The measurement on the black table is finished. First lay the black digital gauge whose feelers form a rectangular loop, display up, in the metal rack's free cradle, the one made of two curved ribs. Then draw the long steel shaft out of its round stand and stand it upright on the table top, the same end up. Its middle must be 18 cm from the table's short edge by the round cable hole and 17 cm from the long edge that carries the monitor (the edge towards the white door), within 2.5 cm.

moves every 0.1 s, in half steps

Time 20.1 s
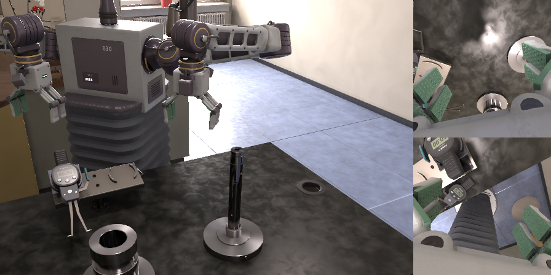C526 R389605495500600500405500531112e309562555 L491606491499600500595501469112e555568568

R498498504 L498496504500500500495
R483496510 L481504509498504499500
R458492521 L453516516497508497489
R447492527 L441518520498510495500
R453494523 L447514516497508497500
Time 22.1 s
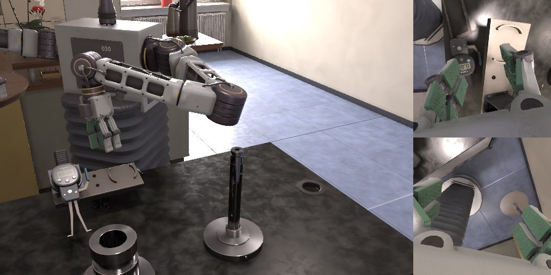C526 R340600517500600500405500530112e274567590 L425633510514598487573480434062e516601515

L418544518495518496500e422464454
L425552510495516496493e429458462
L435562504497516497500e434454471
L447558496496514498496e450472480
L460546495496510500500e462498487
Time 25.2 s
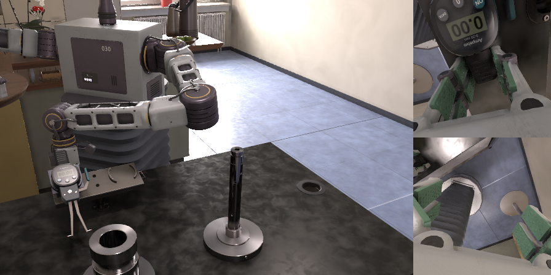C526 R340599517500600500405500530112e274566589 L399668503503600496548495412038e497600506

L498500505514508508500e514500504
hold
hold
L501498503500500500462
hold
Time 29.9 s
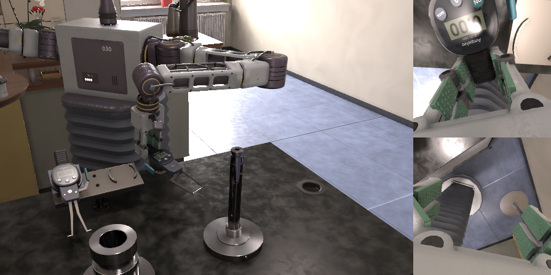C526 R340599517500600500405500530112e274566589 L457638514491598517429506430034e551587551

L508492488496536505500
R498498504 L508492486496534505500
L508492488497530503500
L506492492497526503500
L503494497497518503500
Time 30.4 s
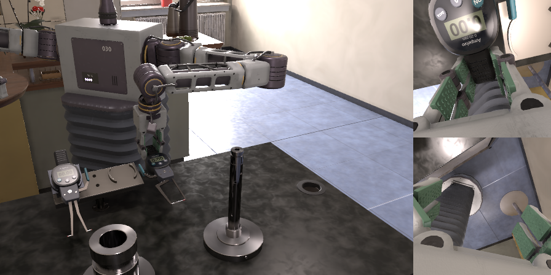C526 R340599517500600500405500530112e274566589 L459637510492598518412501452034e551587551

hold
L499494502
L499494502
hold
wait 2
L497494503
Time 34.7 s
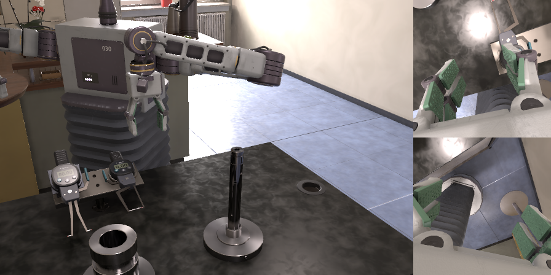C526 R340599517500600500405500531112e274566589 L463610496505599485409499459070e548583545

L588454465470504484504
L589454467469504486500
L589452467469504486503
L589452467470504484500
Re501500498 L588454465470504484503e518514558
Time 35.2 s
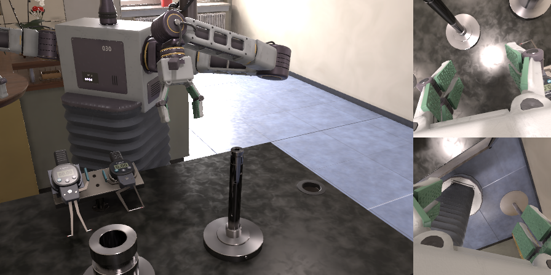C526 R340599517500600500405500530112e274566589 L488598486516589457407499463077e556584563

L588466460471504487500e515518559
L584480454473504488500e514514557
L576500448474504489500e509508554
L566518446478502490504e505504542
L551524455484502493500e505502528
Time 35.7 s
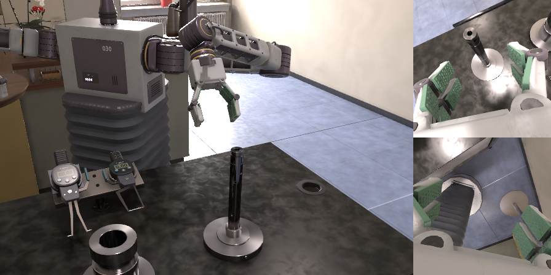C526 R340599517500600500405500531112e274566589 L508595474522576439406500466083e559587579

L537520466489502495500e502504516
L518510484493502497500
L503502497
hold
hold
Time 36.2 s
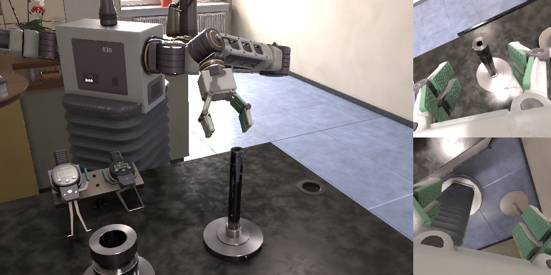C526 R340599517500600500405500530112e274567589 L515599467524571433406500467085e559588582

L502516486500500500495
L508536468500500500487
L512546459
L512548457500500500491
L513544462
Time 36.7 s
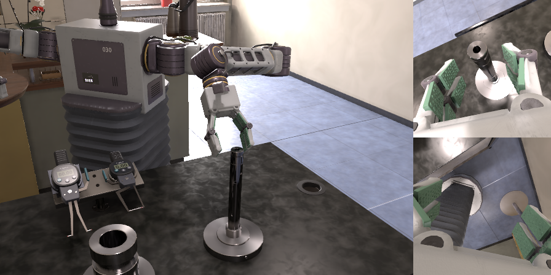C526 R340599517500600500405500531112e274567589 L517609458524571434406500467064e559587579

L512536468498500499490
L509526475
L506518483
L501508492
hold
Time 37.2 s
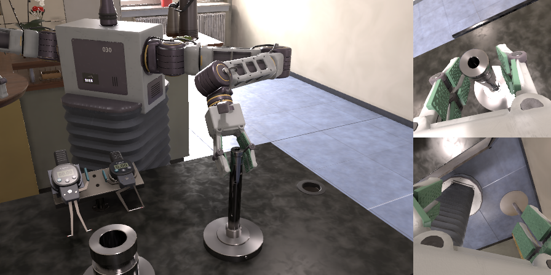C526 R340599517500600500405500530112e274567589 L520616451524571433406500467054e558586575

L498496504
L498496504500500500460
L498496504500500500460
L498496504500500500460
L498496504500500500462
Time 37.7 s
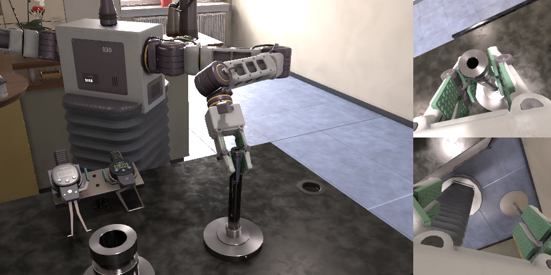C526 R340599517500600500405500531112e274567589 L520616451524571433406500467030e558586575

hold
hold
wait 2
L498472504
L498450504
L499428502
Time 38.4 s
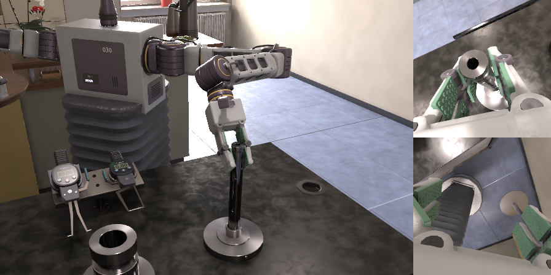C526 R341599517500600500405500530112e274567589 L520611451523572434406500467030e558586574

L498426505
L494424508
L494436508
L498460505
hold
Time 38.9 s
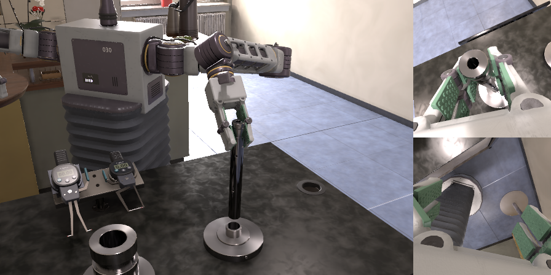C526 R340599517500600500405500530112e274567590 L520599451524571434406500467030e558586572

hold
hold
hold
hold
L495486506
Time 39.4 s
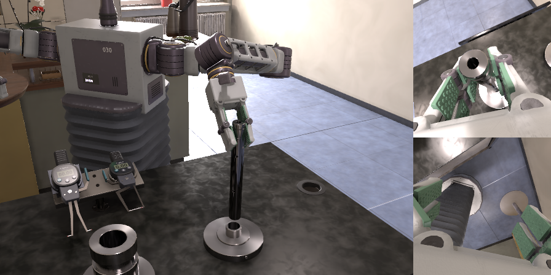C526 R341599517500600500405500530112e274567590 L520599451524571434406500467030e558586572

L495486506
hold
hold
L530490507498494499500
Re501500494 L562492508498490499500e503508517
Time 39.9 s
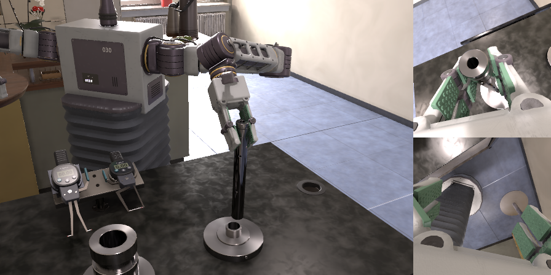C526 R340599517500600500405500530112e274567590 L524599451526571434407500464030e558586572

L584494509498488499500
L591494508498486499500
L593500508501484498500
L588494509500484500500
L586494508500486500500
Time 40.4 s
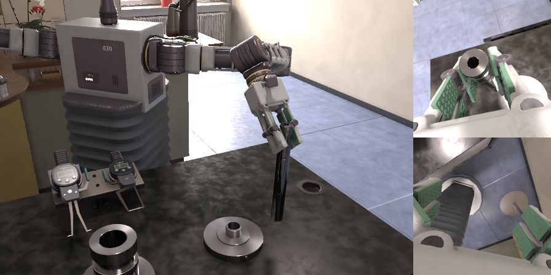C526 R341599517500600500405500530112e273567589 L547600452533571438412500453030e559587579

L588494509498486499500e501504507
L590492510498486499500e500506504
L588492509500486500500e500502500
L588490509498486499500e497500497
L585494510499486497500
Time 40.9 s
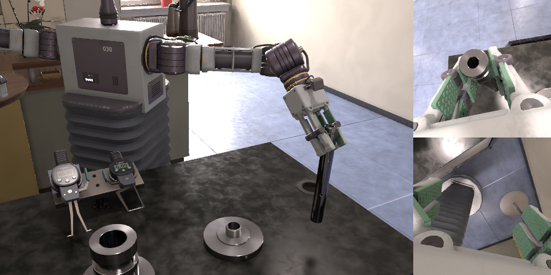C526 R341599517500600500405500530112e274567590 L575601452542571443419499441030e559587582

L584500509501486498500
L574510507500488500500
L547528508498492499500
L521542507
Re503500493 L502542505e500506500
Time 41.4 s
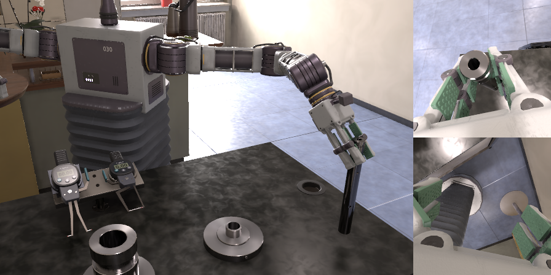C526 R341599517500600500405500530112e273567590 L590611452546570446424499435030e559587583

L495534506500498500500
L493520506
L493512506
L495508506
L495506506
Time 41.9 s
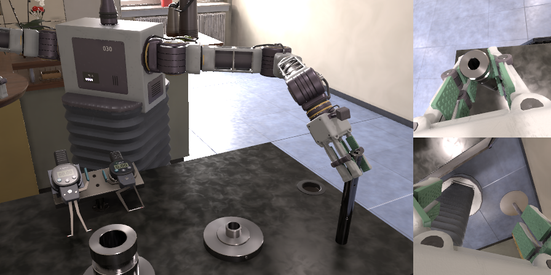C526 R341599517500600500405500530112e273567590 L590618452546570446425499434030e559588584

hold
hold
L498498504
hold
L499502502500500500540
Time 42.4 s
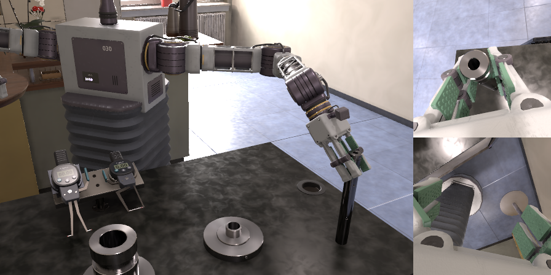C526 R340599517500600500405500530112e274567589 L589618452547570446425499434030e559587584

hold
hold
hold
hold
hold
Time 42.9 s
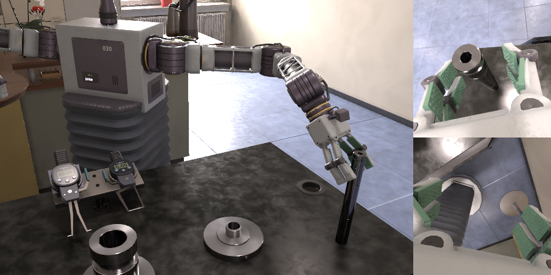C526 R340599517500600500405500530112e274567589 L589619452547570446425499434070e559587584

L496492505500500500507
L486476518
L475456532500500500515
L466440542
L460432546500500500511e500504520
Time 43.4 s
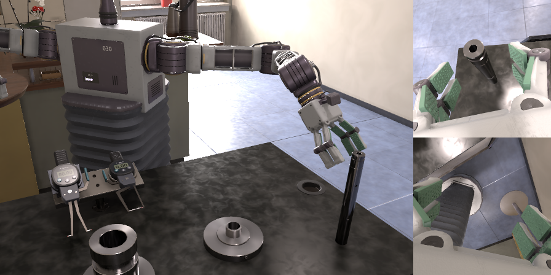C526 R341599517500600500405500530112e274567589 L585611458547570446425500434085e560587588

L459426547e500506520
L460424546500500500507e500504515
L465434539e499502506
L474450530
L486472516
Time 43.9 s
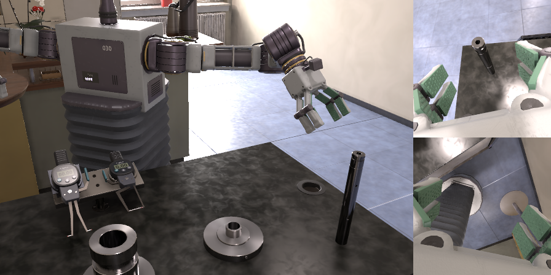C526 R340599517500600500405500530112e274567589 L575594469547570446425500434100e559588594

L497488507
hold
L498496504
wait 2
L498496504
L499498502
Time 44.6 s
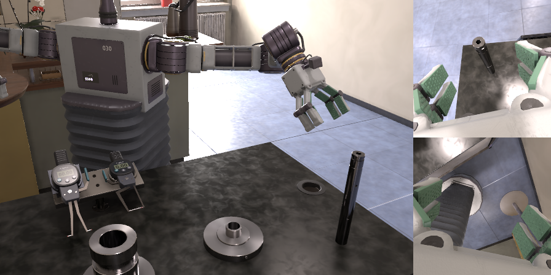C526 R340599517500600500405500530112e274567589 L575593469547570446425500434100e559588594

hold
hold
hold
hold
hold
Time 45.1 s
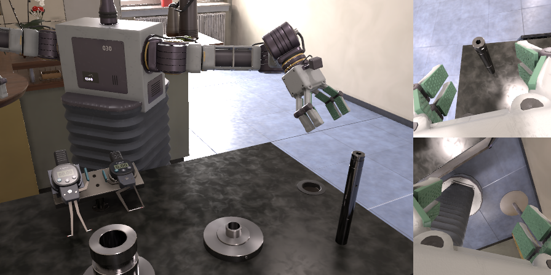C526 R340599517500600500405500530112e274567589 L575594469547570446425500434100e560588593

hold
hold
hold
hold
hold
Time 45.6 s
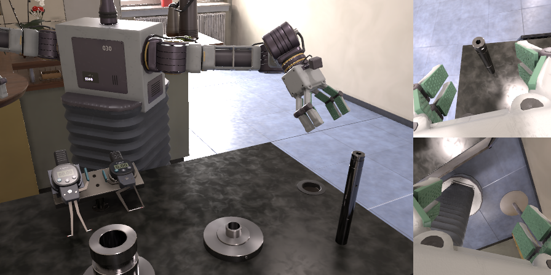C526 R340599517500600500405500530112e274567589 L575594469547570446425500434100e560588593

done
